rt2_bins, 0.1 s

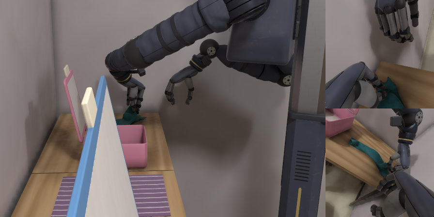R 349 -179 84, 0 -1 -100, 94 35 -1, 38, tips 15 20 124, 21 73 125, 4 73 125, -12 74 121, -28 76 109. L 514 -150 44, 0 0 -100, 22 98 0, 0, tips 14 -33 124, 19 -48 125, 6 -49 126, -12 -47 122, -28 -49 109. Base. Camera -138 1306 510, 34 -90 -28, -93 -35 1

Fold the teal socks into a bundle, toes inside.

0 128 128 128 128 128 128 154 128 128 128 128 128 128 128 128 128 128 128 128 128 128 128 128 130 130 128 128 129 255 128 128 128 128 128 128 128 128 128 128 128 128 128 128 128 128 128 128
